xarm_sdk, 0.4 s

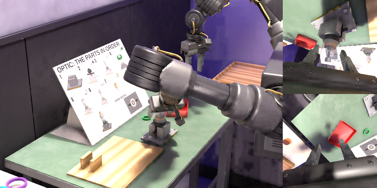R 436 -194 178, 0 0 -100, 48 87 0, 52. L 482 61 92, 45 -54 -71, 77 64 0, 60. Camera -15 1377 755, 37 -85 -39, -92 -40 0
right.set_servo_cartesian([436.5, -194.2, 177.7, -179.8, 0.0, 151.0])
right.set_gripper_position(403)
left.set_servo_cartesian([481.9, 61.0, 92.1, 180.0, 44.7, 129.5])
left.set_gripper_position(463)

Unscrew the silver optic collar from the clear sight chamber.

right.set_servo_cartesian([436.5, -194.5, 177.7, -179.9, 0.0, 151.0])
left.set_servo_cartesian([482.1, 60.0, 100.6, 179.8, 32.6, 98.4])
